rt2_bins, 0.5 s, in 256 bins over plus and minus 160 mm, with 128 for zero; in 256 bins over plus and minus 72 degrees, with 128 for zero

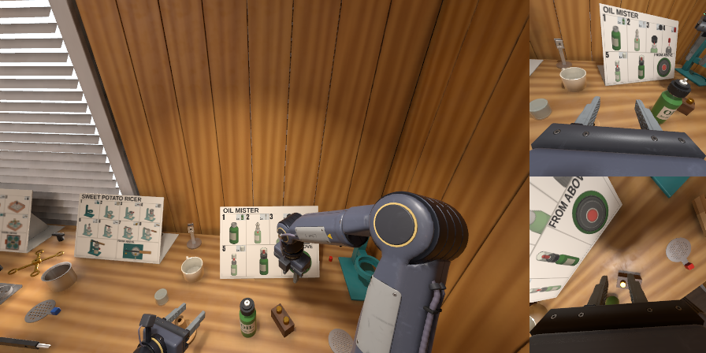R 434 -316 171, 7 -8 -99, -94 -33 -4, 34. L 479 7 126, 62 -70 -36, -73 -68 7, 63. Base. Camera 56 -39 779, 80 -38 -46, -43 -90 0

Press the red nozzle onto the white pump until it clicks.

0 132 31 111 119 124 157 175 186 176 119 146 144 155 109 128 128 128
